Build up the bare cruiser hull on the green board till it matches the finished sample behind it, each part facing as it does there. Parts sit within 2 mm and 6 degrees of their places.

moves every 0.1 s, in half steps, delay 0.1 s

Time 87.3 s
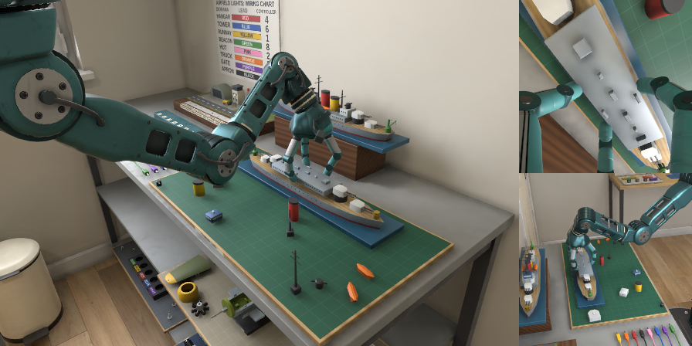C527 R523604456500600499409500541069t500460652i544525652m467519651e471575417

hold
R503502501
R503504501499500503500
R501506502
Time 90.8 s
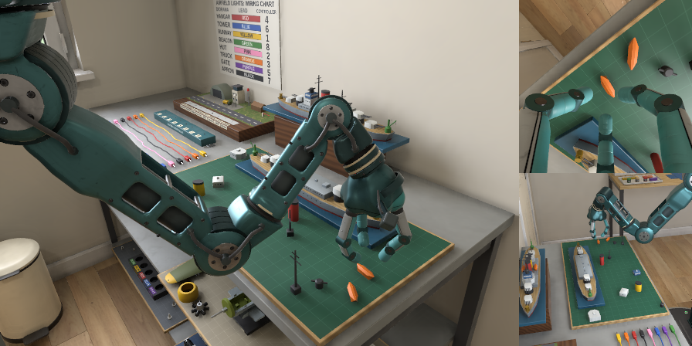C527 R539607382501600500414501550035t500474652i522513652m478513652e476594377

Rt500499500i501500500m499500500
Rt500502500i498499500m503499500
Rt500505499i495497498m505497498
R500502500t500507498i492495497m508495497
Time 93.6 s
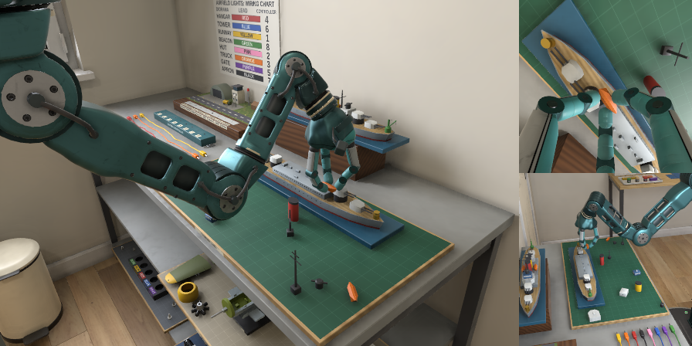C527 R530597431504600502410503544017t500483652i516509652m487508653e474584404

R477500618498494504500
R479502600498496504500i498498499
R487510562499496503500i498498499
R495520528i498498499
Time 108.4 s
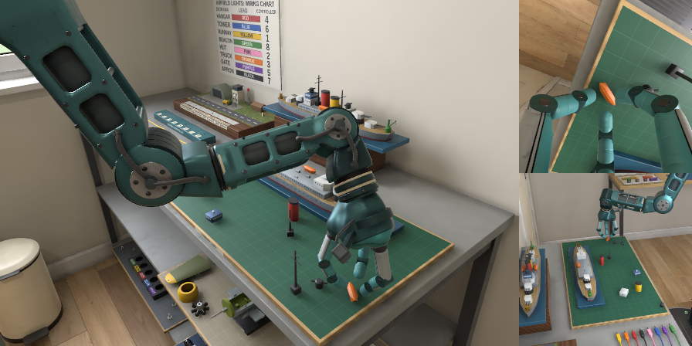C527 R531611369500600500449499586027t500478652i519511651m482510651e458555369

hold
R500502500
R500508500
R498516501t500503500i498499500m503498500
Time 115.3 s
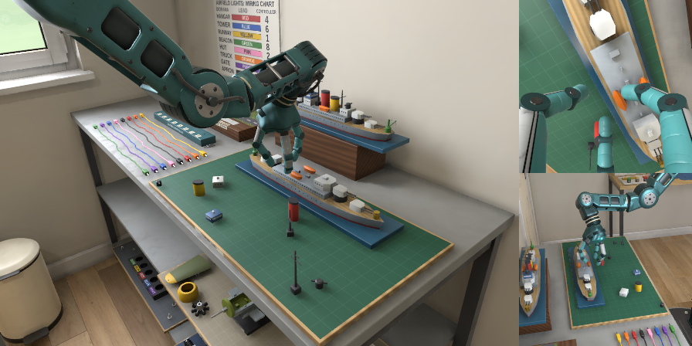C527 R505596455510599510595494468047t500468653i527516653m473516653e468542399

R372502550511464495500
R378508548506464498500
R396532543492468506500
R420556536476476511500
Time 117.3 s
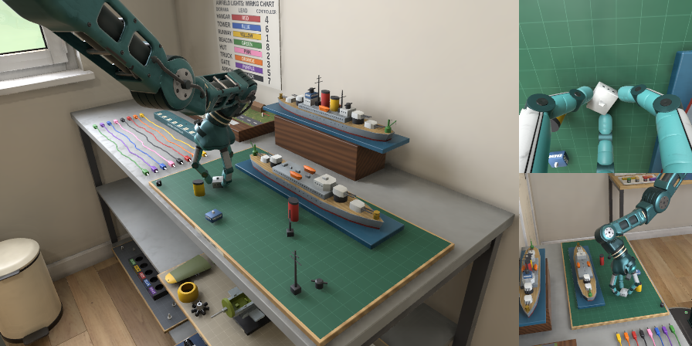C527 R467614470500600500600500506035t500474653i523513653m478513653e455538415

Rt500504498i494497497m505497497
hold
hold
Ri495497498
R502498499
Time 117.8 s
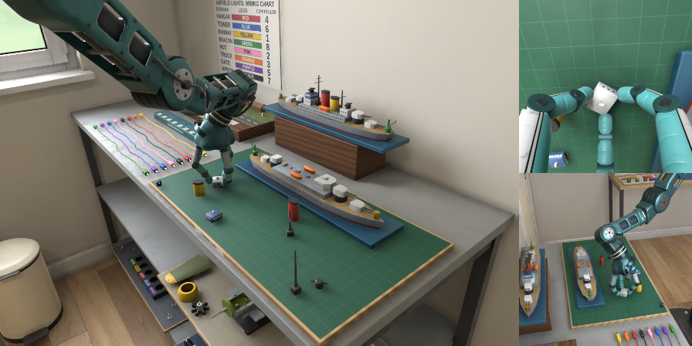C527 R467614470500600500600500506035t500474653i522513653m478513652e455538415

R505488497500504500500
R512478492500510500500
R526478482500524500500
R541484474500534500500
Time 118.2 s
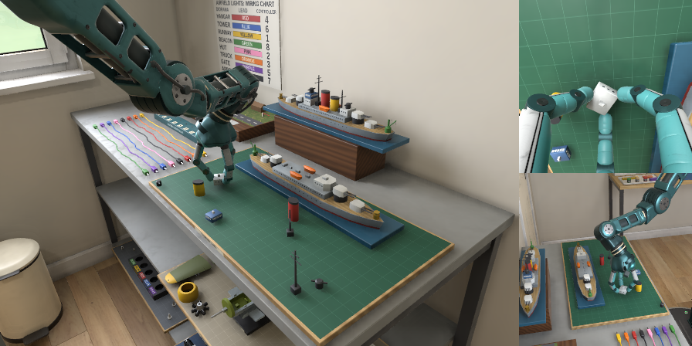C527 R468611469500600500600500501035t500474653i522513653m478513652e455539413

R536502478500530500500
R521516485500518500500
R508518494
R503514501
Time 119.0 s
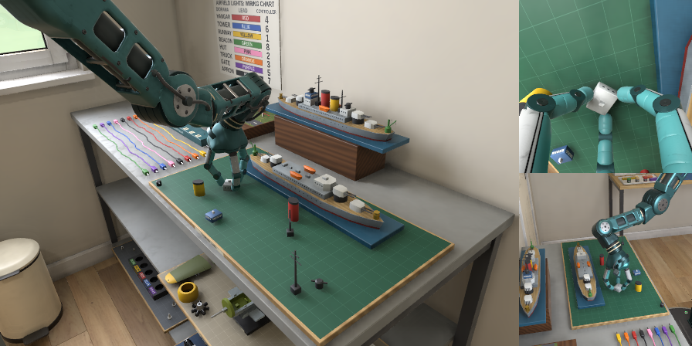C527 R475614465500600500598500483035t500474653i522513653m478513652e457542408

Rt500502499i498498499m502498499
Rt500501500i499500500m500500501
R500498500t500499500i501500500m499500500
Rt500498500i502501500m499501500
Rt500498500i502501500m498501500
Rt500497500i502501500m497501500
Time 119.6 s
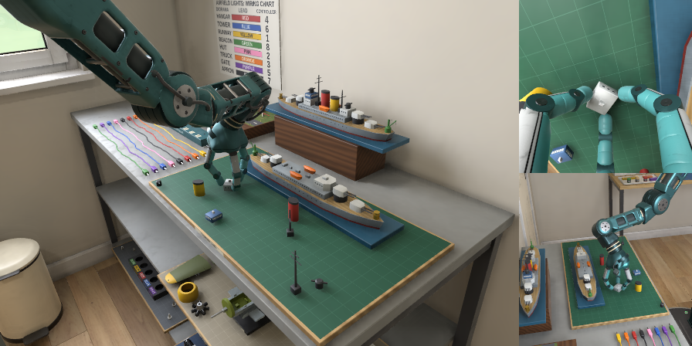C527 R475613465500600500598500483038t500473653i523514653m477513653e457542407

R500496500t500497500i503502500m497502500
R500492500t500499500i502501500
R498482501500504500500t500497500i503502500m497502500
R497472499500512500500
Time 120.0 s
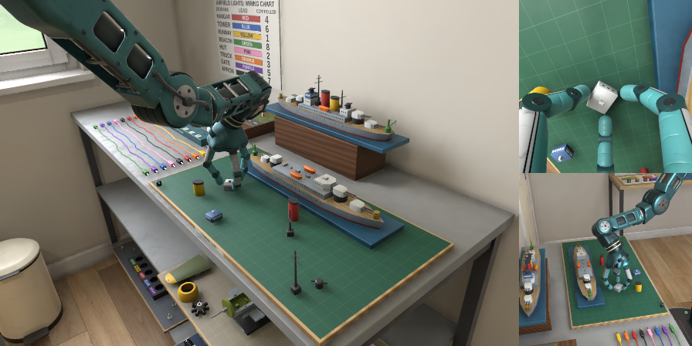C527 R475613465500600500598500483044t500470653i526515653m474515653e457543407

R497474499500534500500
R496484501498558501500
R494494502498580501500
R491498501500592500500
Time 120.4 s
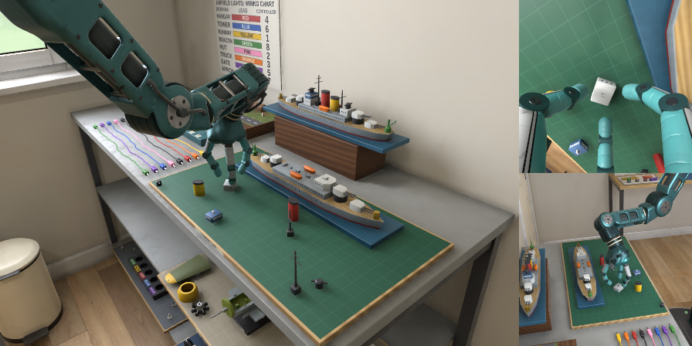C527 R474608465500600500591500459049t500467653i528516653m472516653e454546403

R491500501502594499500
R493500500502582499500
R496500501502556499500
R497500499500532500500
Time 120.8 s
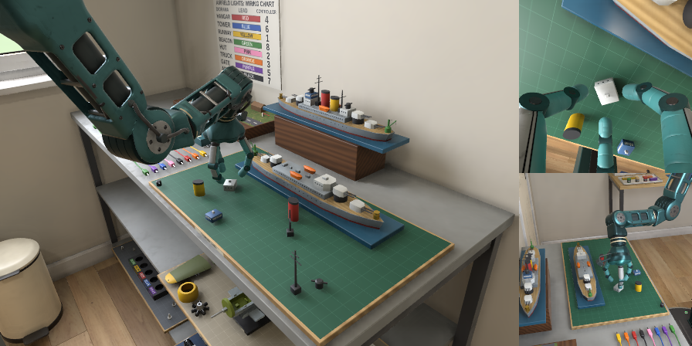C527 R473607465500600500547500412049t500467653i528516653m472516653e447553394

hold
hold
R498500501500500500500
hold
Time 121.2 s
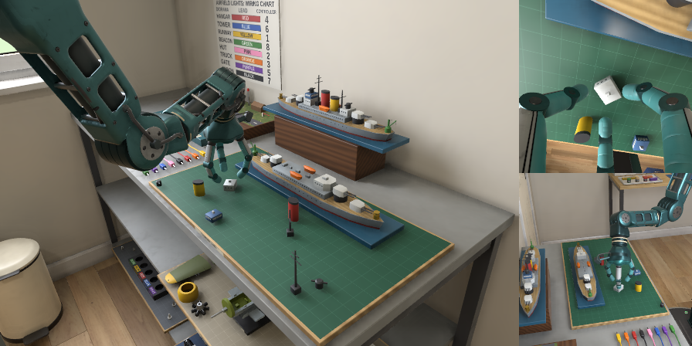C527 R472607465500600500534500406049t500467653i528516653m472516653e445554392

R500500500
hold
R500506500
R499510498502500499500
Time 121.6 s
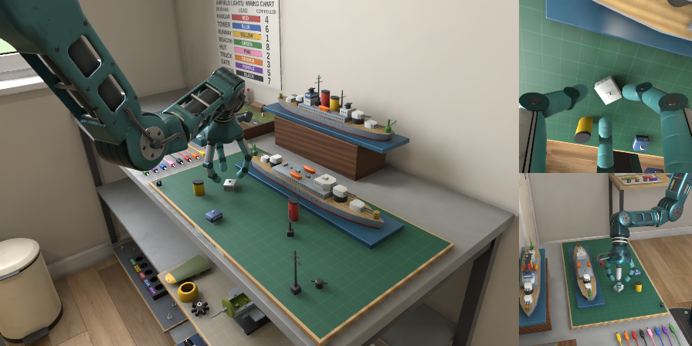C527 R472608465500600500533500406049t500467653i528516653m472516653e445554392

R499520498
R500528500t500504500i497498500m504498500
R500524500t500506500i495497500m505497500
R500514500t500506500i495497500m505497500
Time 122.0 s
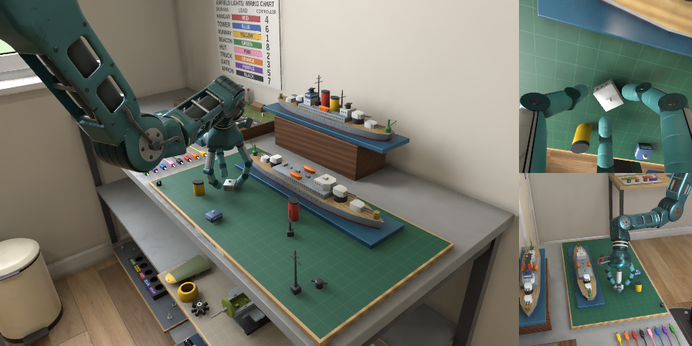C527 R472612465500600500533500406045t500469653i527516653m473515653e445554392

R500508500t500506500i495497500m505497500
R500504500t500506500i495497500m505497500
Rt500501500i499499500m503498500
Rt500504498i495497497m505497497
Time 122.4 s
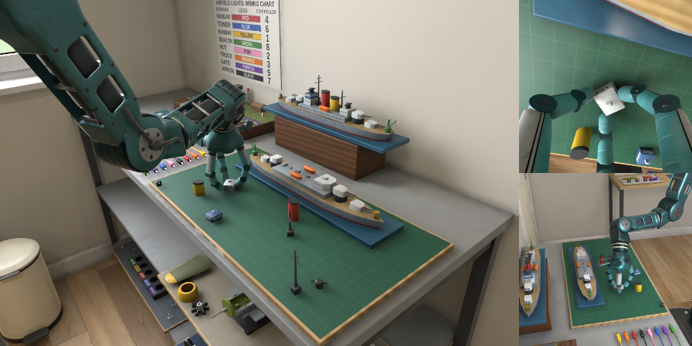C527 R472614465500600500533500406035t500475653i523513653m477513654e445554392

Ri494496497m506496497
Rm505497497
Ri495497498
hold
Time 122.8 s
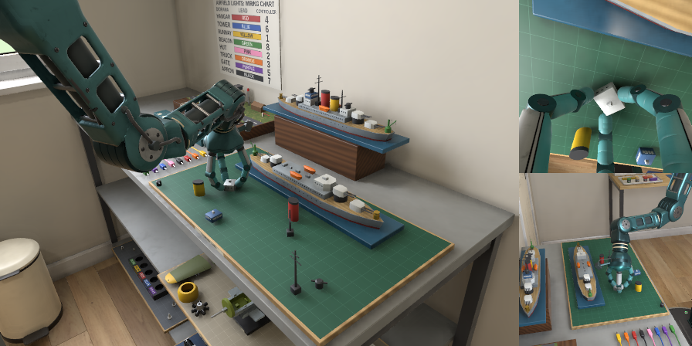C527 R472614465500600500533500406035t500475653i523513653m478513653e444554392

R500498500
R503486501
R508468502500504500500
R536432507500522500500
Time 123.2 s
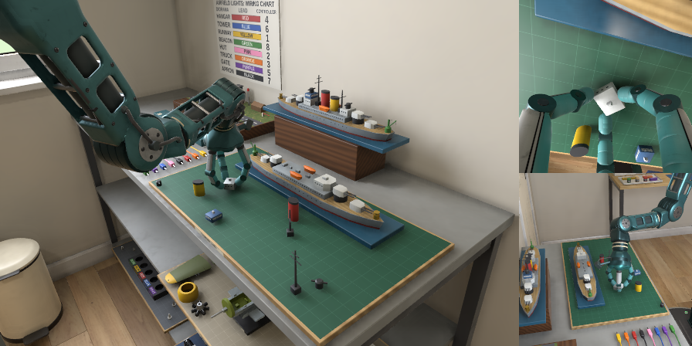C527 R473612465500600500533500406035t500475653i523513653m478513652e445554392

R567406509500540500500
R603416516498562501500
R626444520498576501500
R623478520500574500500
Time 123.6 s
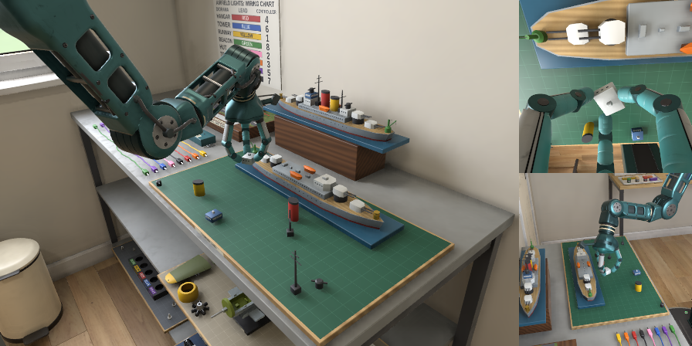C527 R489595468500600500498500400035t500475653i523513653m478513652e450551396

R603506516500562500500
R564526509499540498500
R528532502501518497500
R506526501
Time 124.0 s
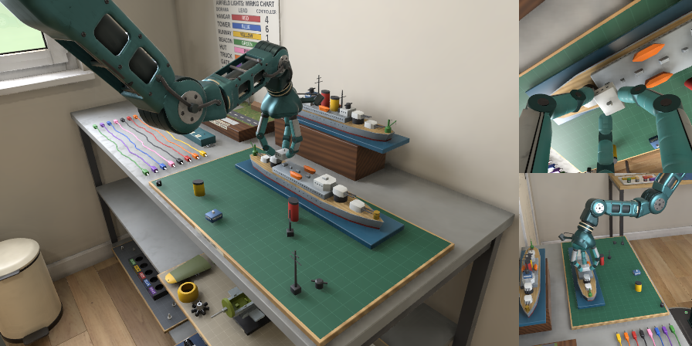C527 R508597471499600499460499408035t500475653i523513653m478513652e460544403

R500512500
hold
hold
R497504499
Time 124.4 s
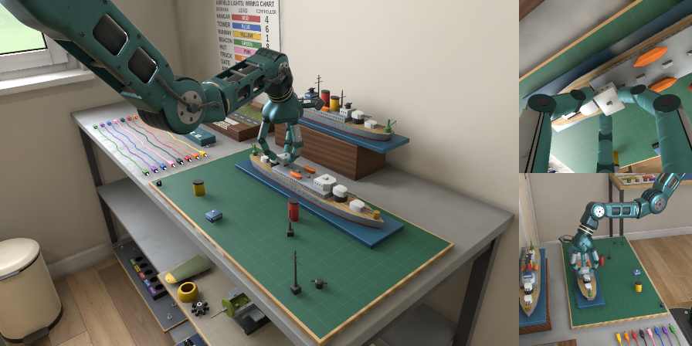C527 R508599471500600500460500408035t500475653i523513653m478513652e460544403

R497506499
R497508499
R500512500
R500514500
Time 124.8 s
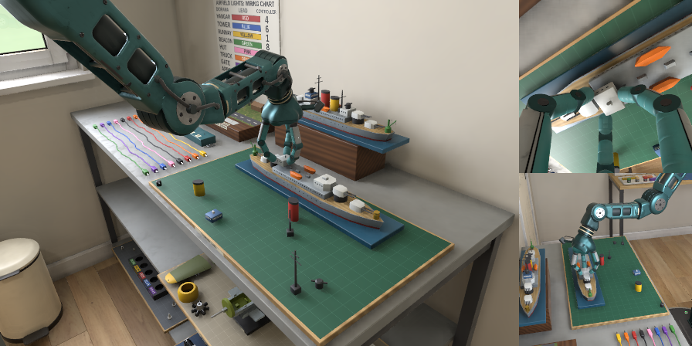C527 R508601471500600500460500408035t500475653i523513653m478513652e460544403

R500512500
hold
hold
hold
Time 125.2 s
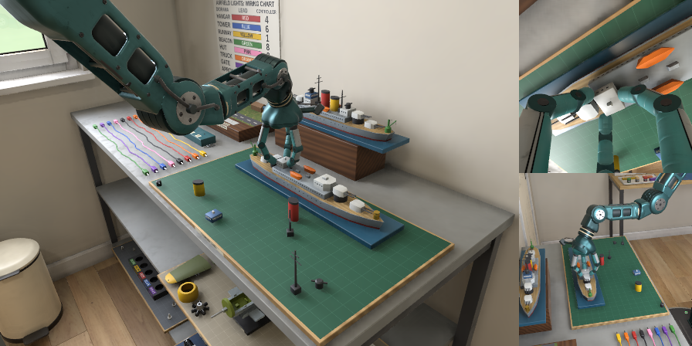C527 R508602471500600500460500408034t500475652i523513652m478513652e460544403

Rt500503499i496497499m504498499
R500502500t500501500i499499500m501499500
Rt500499500i501500500m499500500
Rt500498500i501501500m499501500
Rt500498500i502501500m498501500
R499500498t500497500i503502500m498501500
R499498498t500496500i505503501m497502500
R500494500t500497500
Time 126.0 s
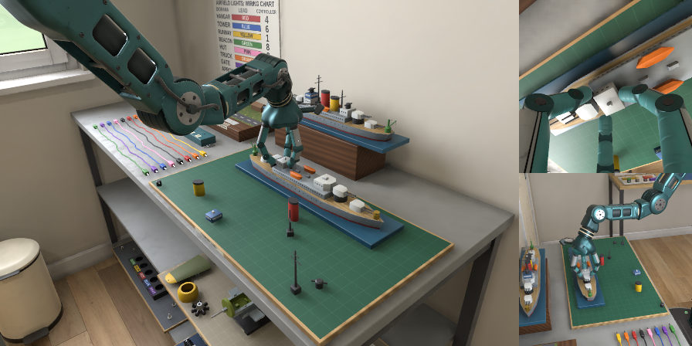C527 R508602471500600500460500408040t500472653i524514652m476514653e460544403

R501478494500498500500i505503501
R501462484500492500500t500504500i498499500m503498500
R499456450500476500500t500505500i495497500m504498500
R500460412500458500500m504498500
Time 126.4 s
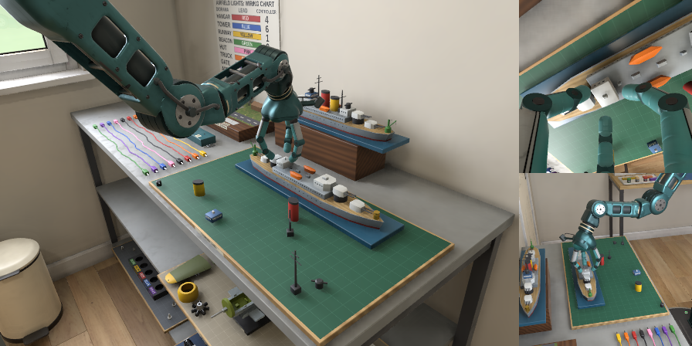C527 R508596468500600500464500407042t500472653i527516653m475514653e460545402

R501474378498444501500t500502499i497498499m503498499
R500490359498434501500t500505499i495497498m506497498
R500500352498430501500t500501500i499499500m501500500
R499502355498430501500t500499501m499501501
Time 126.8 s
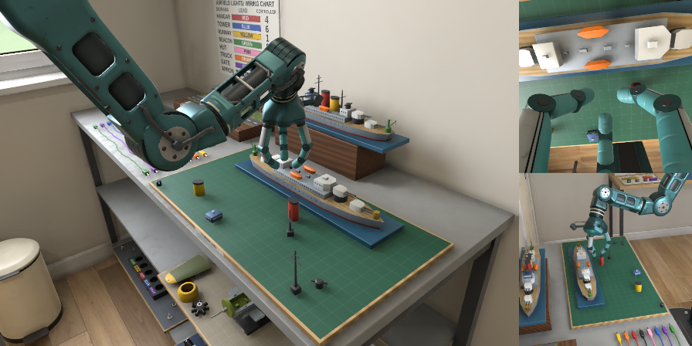C527 R508592441501600500507500400031t500477652i521512652m480511651e458552387

R500508369497436502500
R500516391498448504500t500499500
R500528427498466504500
R501534466498484501500
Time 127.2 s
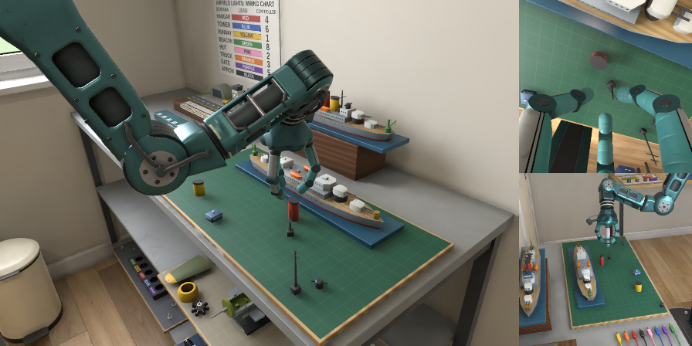C527 R508594415501600501547500412034t500475653i522513653m478512653e457555376

R500524490
R499510498
hold
hold
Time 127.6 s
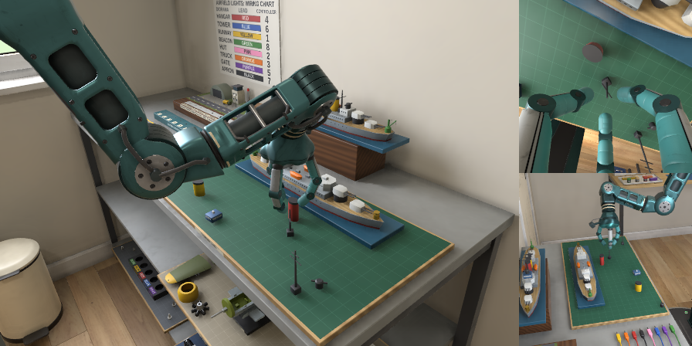C527 R507598413500600500551500414034t500475652i522513653m478512653e457555374

R502508499498498501500
R502520499498496501500
R500542500
R500556500t500503500i497498500m503498500
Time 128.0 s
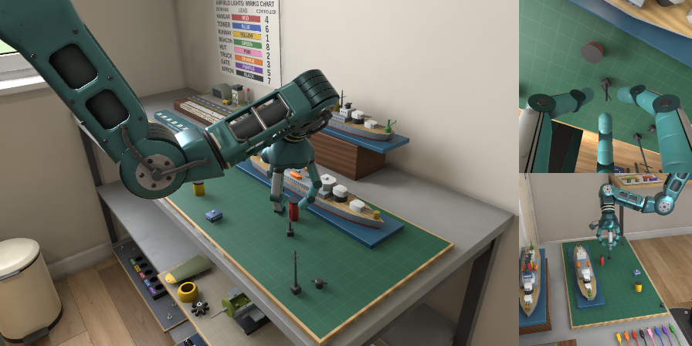C527 R508601413500600499552499415034t500475652i522513653m478512653e457555374

R500548500t500505500i495497500m505497500
R500528500t500505500
R499514498t500505500i495497500m505497500
R500506500t500505500i495497500m505497500
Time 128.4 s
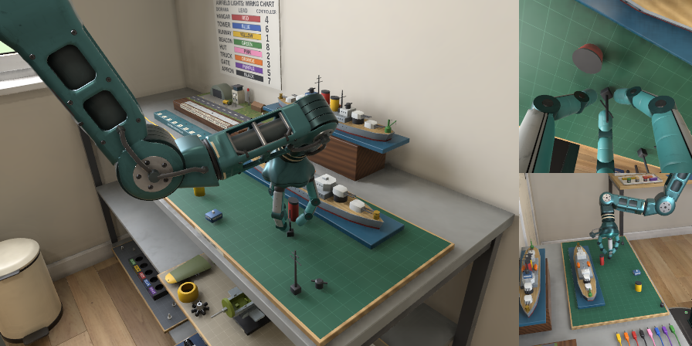C527 R508610413500600499552499415024t500480652i518510653m483510653e456556374

R500502500t500505500i495497500m505497500
Rt500505500i495497500m505497500
Rt500505500i495497500m505497500
Rt500505500i495497500m505497500
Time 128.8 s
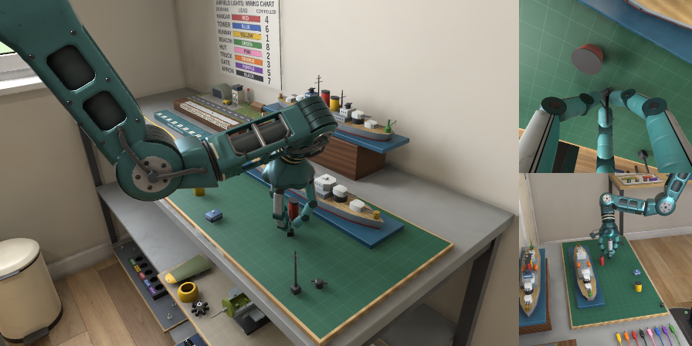C527 R508610413500600499552499415011t500486652i512507653m489507653e456556374

Rt500505500i495497499m505497499
Rt500505500i495497499m506497499
Rt500505500i499499499m501499499
Rt500502499i496498498m504498498
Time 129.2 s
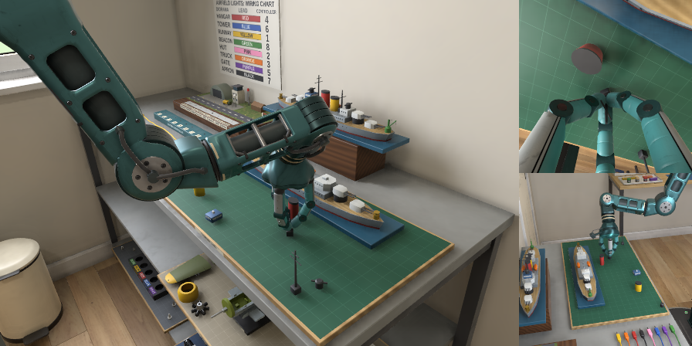C527 R508610413500600499552499415001t500492653i508505653m492504653e456556374

Rt500503497i493496495m507496495
hold
R500498500i493496496m507496496
R501486502i494497497m506497497
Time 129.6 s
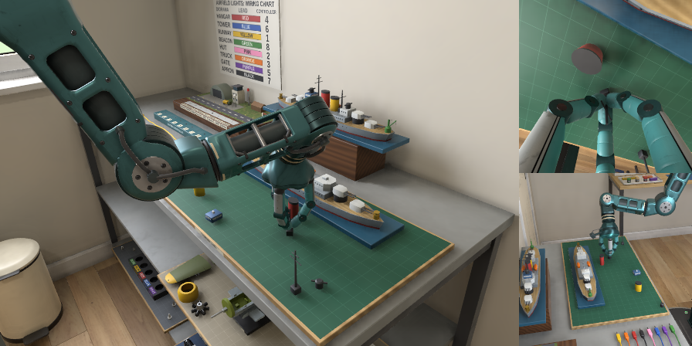C527 R508610413500600499552499415000t500492652i508504652m493504652e456556374

R501466509500504500500
R503428537500516500500
R506398569500530500500
R510404602500548500500
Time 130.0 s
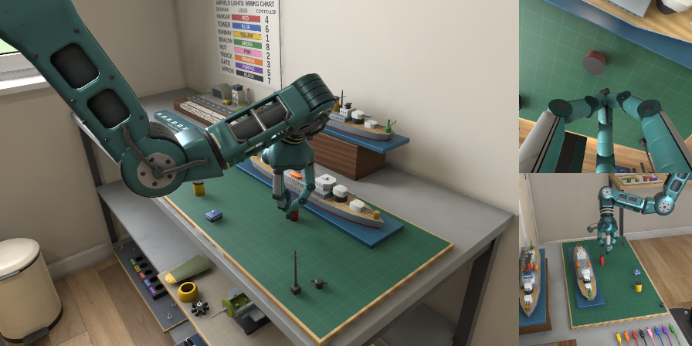C527 R508599418500600499545499411000t500492652i508505652m493504652e457555375

R511432629501560502500
R511464643503566501500
R511488643502566499500
R510506627502560499500
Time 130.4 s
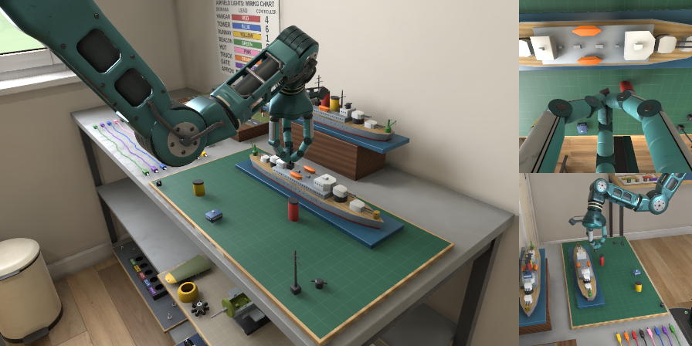C527 R511587446499600499502499400000t500492652i508505652m493504652e462550387

R508516604502550499500
R505528564502532496500
R503536529502514496500
R502528506
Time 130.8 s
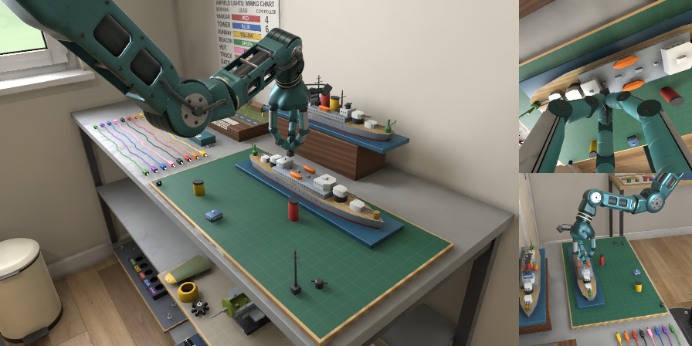C527 R512591465500600500472500404000t500492652i508505652m493504652e463544400

R502512499
R501504497500500500500
hold
hold
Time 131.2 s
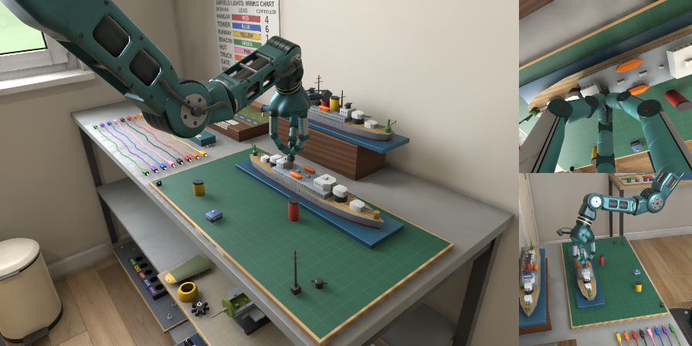C527 R512593465500600500471500404000t500492652i508505652m493504652e463544400

R499502498500496500500
R498506497502494499500
R499514496
R501520497500498500500
